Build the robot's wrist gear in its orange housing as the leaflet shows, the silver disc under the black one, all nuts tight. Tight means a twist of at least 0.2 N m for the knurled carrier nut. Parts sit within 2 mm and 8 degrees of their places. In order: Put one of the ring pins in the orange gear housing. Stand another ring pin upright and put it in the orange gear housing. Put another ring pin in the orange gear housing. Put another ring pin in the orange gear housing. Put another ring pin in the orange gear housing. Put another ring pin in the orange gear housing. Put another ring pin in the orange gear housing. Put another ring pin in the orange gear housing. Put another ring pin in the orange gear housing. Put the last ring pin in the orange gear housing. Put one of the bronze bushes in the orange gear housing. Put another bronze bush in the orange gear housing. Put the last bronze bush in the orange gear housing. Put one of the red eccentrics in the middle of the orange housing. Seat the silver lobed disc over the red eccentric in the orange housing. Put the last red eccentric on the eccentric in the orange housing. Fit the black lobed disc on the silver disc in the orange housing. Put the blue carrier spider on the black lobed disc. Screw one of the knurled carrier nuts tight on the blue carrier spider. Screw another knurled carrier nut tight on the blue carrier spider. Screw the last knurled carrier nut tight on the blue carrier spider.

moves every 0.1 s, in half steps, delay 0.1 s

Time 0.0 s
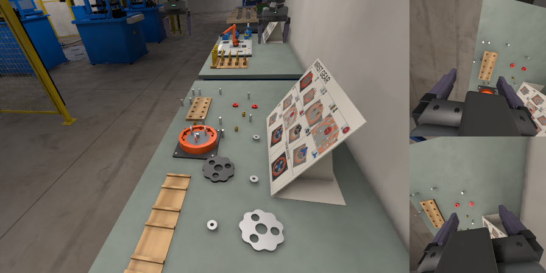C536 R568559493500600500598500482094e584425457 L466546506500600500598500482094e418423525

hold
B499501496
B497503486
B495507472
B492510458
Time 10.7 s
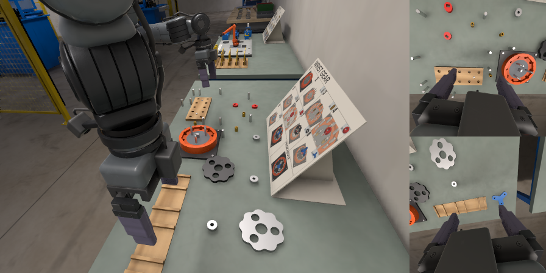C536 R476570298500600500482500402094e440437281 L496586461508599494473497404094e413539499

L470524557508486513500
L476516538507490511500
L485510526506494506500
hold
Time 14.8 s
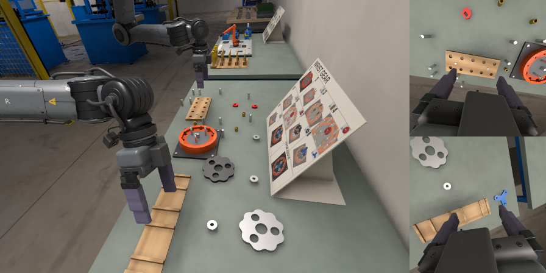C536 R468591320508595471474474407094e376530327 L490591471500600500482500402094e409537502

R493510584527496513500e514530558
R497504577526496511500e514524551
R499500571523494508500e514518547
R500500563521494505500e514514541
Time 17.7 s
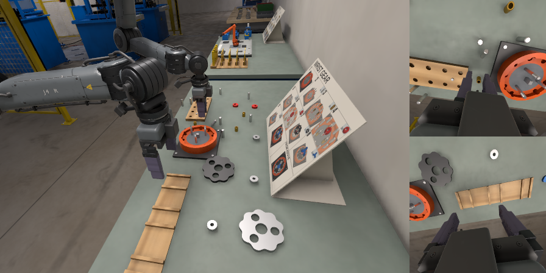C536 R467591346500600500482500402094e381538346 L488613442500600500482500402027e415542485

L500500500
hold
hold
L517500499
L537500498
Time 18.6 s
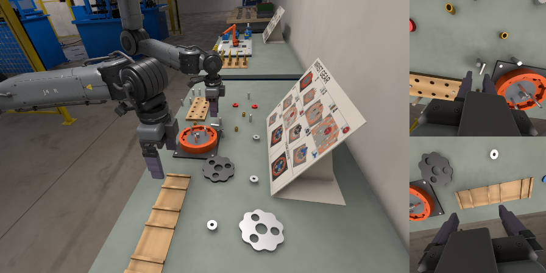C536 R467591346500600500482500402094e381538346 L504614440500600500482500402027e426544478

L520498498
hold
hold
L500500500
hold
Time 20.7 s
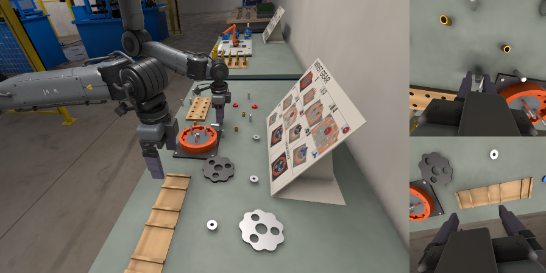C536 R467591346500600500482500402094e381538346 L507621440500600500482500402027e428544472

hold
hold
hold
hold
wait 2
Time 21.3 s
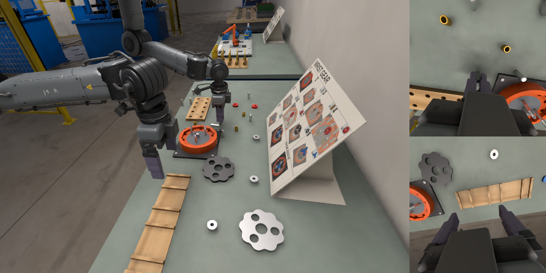C536 R467591346500600500482500402094e381538346 L507621440500600500482500402010e428544472

hold
L500490500
L499476497
L496458488
L490442473
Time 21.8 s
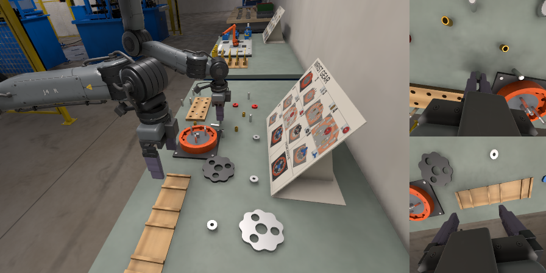C536 R467591346500600500482500402094e381538346 L506617440500600500482500402010e428544476

L483432452
L478432435
L472448427
L470468422
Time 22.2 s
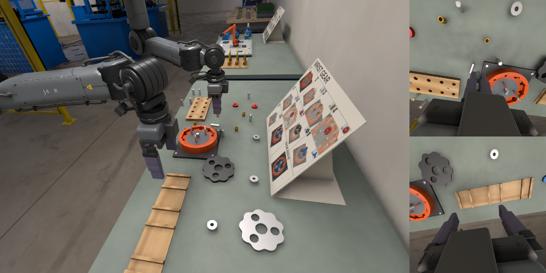C536 R467591346500600500482500402094e381538346 L501602426501600500482501402010e436544483

L468484419
L469494418
L471498418
L471502423
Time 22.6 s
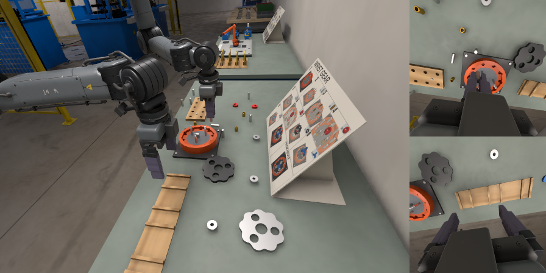C536 R467591346500600500482500402094e381538346 L495600408500600501482501402010e441543476

L474510434
L480518447
L486530466
L493538483
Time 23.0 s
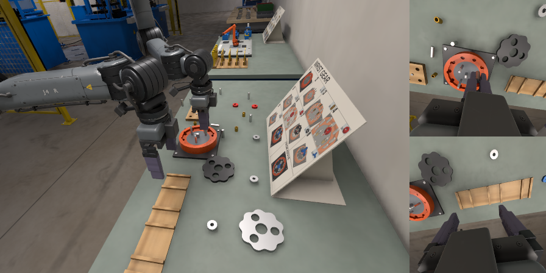C536 R467591346500600500482500402094e381538346 L491603397500600500482500402010e441543466

L497532497
L498520499
L500510500
hold
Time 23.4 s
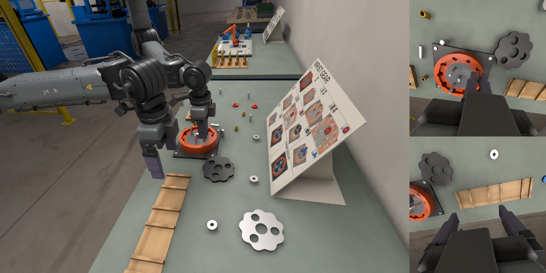C536 R467591346500600500482500402094e381538346 L490609395500600500482500402010e438542464

hold
hold
L500500500
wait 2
L500506500
L497514501
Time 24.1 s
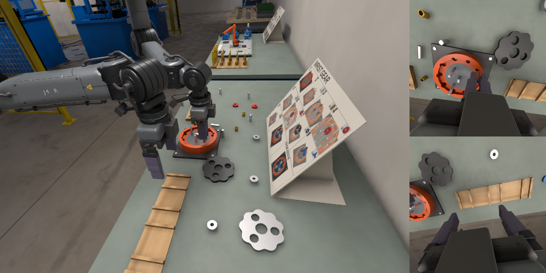C536 R467591346500600500482500402094e381538346 L490610396500600500482500402010e438542464

L497520501
L499526502e487498481
L500524500e487496481
L499518497e493498489
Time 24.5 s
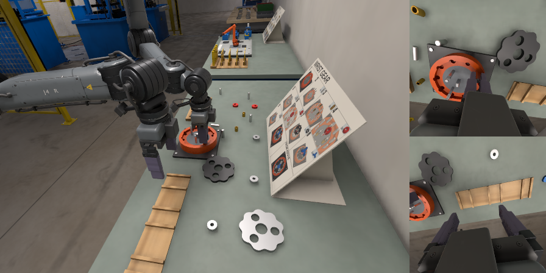C536 R467591346500600500482500402094e381538346 L489615396500600500482500402010e435542461

L500510500
hold
hold
L500502500500500500511
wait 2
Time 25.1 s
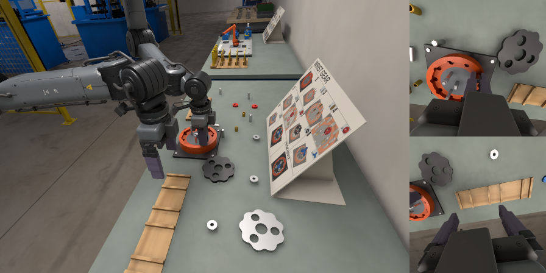C536 R467591346500600500482500402094e381538346 L490616396500600500482500402010e435542460

hold
hold
hold
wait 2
L500482500
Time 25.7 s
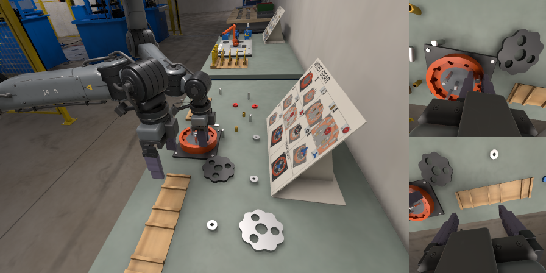C536 R467591346500600500482500402094e381538346 L490617396500600500482500402021e435542460

L501462503500500500505
L506446513498500495500
L509442529497502490500
L514460558494506479500
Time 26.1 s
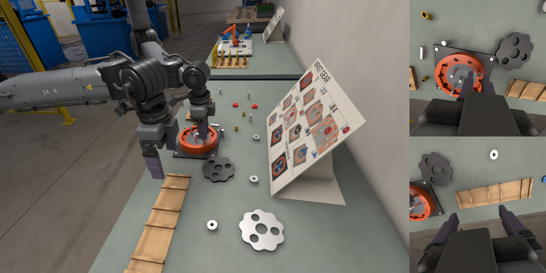C536 R467591346500600500482500402094e381538346 L491606399504600499481499402027e438543469

L522482584490508467500
L524496603488510460500
L528500609488510456500
L530506610490510456500
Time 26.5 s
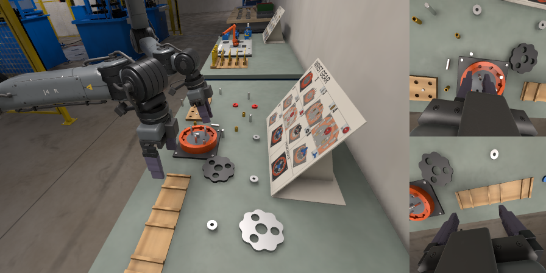C536 R467591346500600500482500402094e381538346 L496603419532594489474498403026e423543492

L528514603491510457500
L522536579493506466500
L512556551494504479500
L507552523496502488500
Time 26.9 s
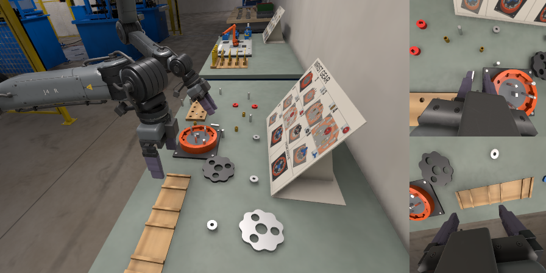C536 R467591346500600500482500402094e381538346 L500611437553583483469500405026e411537506

L502536507
L499520502
hold
hold
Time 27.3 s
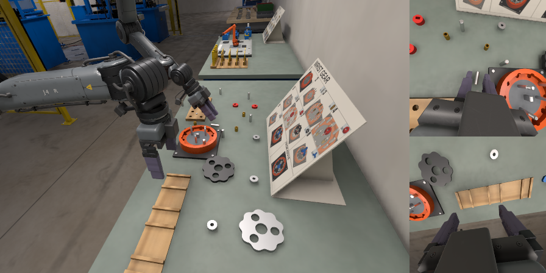C536 R467591346500600500482500402094e381538346 L501616438554582482469500405026e411537506

hold
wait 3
L498506499
L498512499
L501518498502502501500
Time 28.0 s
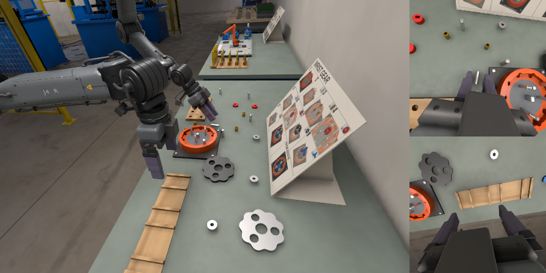C536 R467591346500600500482500402094e381538346 L500617438554582482469500405026e411537505

L501524498
L498528499
L498528499
L498522499500502500500
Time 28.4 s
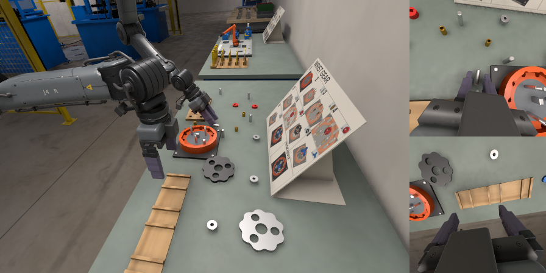C536 R467591346500600500482500402094e381538346 L500623437554582482468500405026e413538503

L498512499
L500506500
L500502500
hold
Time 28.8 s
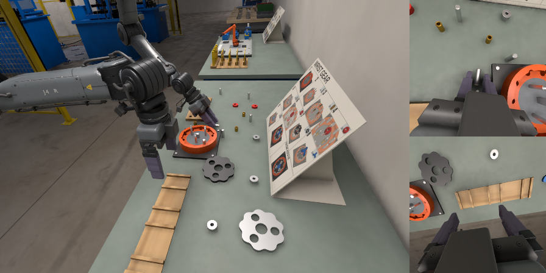C536 R467591346500600500482500402094e381538346 L500625437554582481467500406026e413538503

L500500500500500500473
L500500500
hold
hold
hold
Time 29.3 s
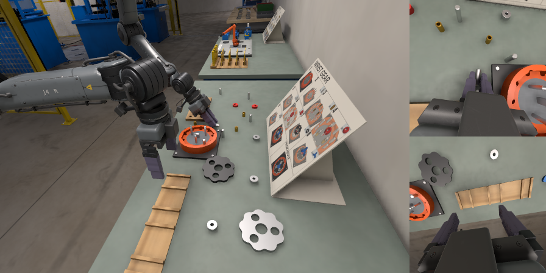C536 R467591346500600500482500402094e381538346 L500625437554582481467500406011e413538503

hold
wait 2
Le518498517
Le541498535
L502500501e555496542
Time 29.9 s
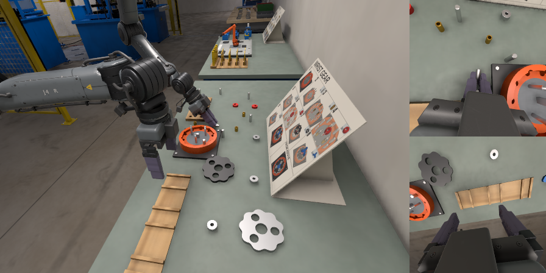C536 R467591346500600500482500402094e381538346 L500625437554582481467500406010e417538507

Le560494540
Le562490536
Le561490531
Le562488528
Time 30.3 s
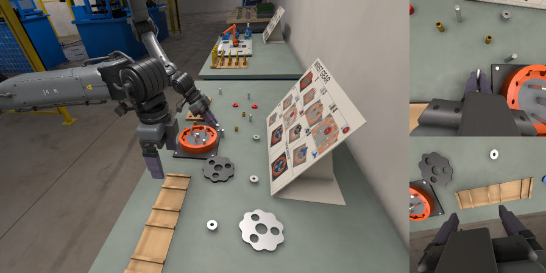C536 R467591346500600500482500402094e381538346 L500625437554582481467500406010e431536515

Le562488523
Le561486519
Le561486514
L500496500e553486512
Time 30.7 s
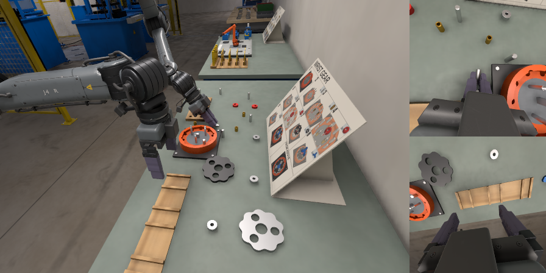C536 R467591346500600500482500402094e381538346 L500625437554582481467500406010e445533519

L500486500e530488510
L500474500e511490512
L498460499499496504500
L502454501496490507500
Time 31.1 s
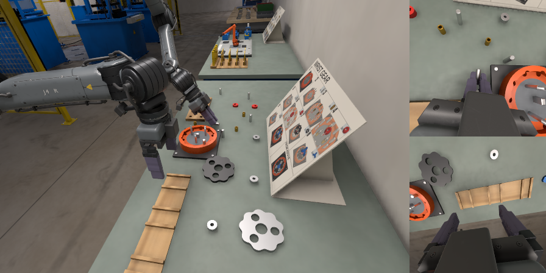C536 R467591346500600500482500402094e381538346 L500620437554582482468500405010e448531522

L506464500489480513500
L506478500487468521500
L506486500485460525500
L506488500485458526500
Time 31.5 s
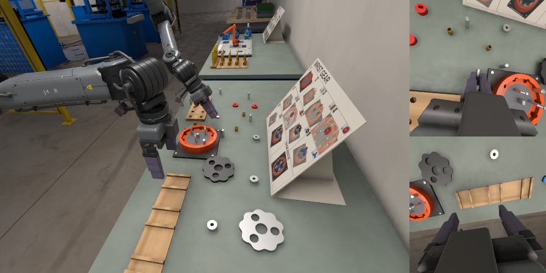C536 R467591346500600500482500402094e381538346 L501613437545588485491487401010e444531523

L508488501485456525500
L508488501487456525500
L508490501490456524500
L508490503492454523500
